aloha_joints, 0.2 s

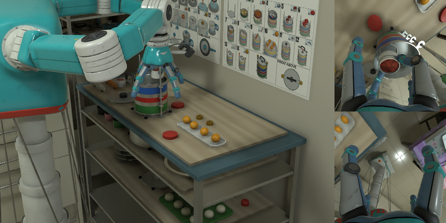R joints 68 83 -50 123 -77 97 33, 366 -332 289, 0 0 -100, -92 -40 0, 126, tips 0 -83 117, 83 0 117, 0 83 117, -83 0 117. L joints 80 43 -74 84 -83 88 -18, 486 168 177, -14 -4 -99, 28 -96 0, 39, tips 0 26 123, 76 0 122, 0 -26 123, -75 0 122. Torso joints 509. Base. Camera 63 -1543 750, 24 89 -39, 96 -27 -2
[1.392, 0.759, -1.293, 1.470, -1.455, 1.539, -0.312, 0.31, 0.000, 0.026, 0.123, 0.076, 0.000, 0.122, 0.000, -0.026, 0.123, -0.075, 0.000, 0.122, 1.187, 1.455, -0.876, 2.144, -1.350, 1.690, 0.580, 1.00, 0.000, -0.083, 0.117, 0.083, 0.000, 0.117, 0.000, 0.083, 0.117, -0.083, 0.000, 0.117, 0.509, 0.000, 0.000, 0.000]

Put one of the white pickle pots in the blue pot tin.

[1.371, 0.748, -1.304, 1.470, -1.475, 1.517, -0.308, 0.19, 0.000, 0.016, 0.119, 0.076, 0.000, 0.122, 0.000, -0.013, 0.118, -0.075, 0.000, 0.122, 1.187, 1.455, -0.876, 2.143, -1.350, 1.690, 0.580, 1.00, 0.000, -0.083, 0.117, 0.083, 0.000, 0.117, 0.000, 0.083, 0.117, -0.083, 0.000, 0.117, 0.509, 0.000, 0.000, 0.000]
